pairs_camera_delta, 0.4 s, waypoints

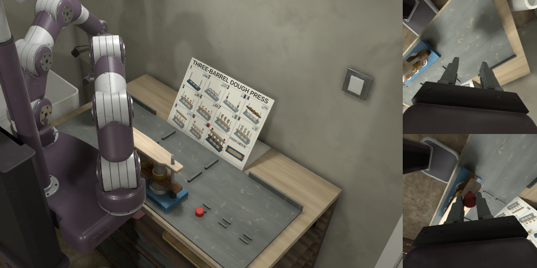R -306 -71 1581, -4 76 65, 2 -65 76, 30. L -381 -205 1730, -4 76 65, 0 -65 76, 50. Base. Camera 1226, 4 -76 -65

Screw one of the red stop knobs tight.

R: position x=+0 y=+0 z=+0 rotation rx=-0.2 ry=+3.0 rz=+2.6 grip=-5 | L: position x=+0 y=+0 z=+0
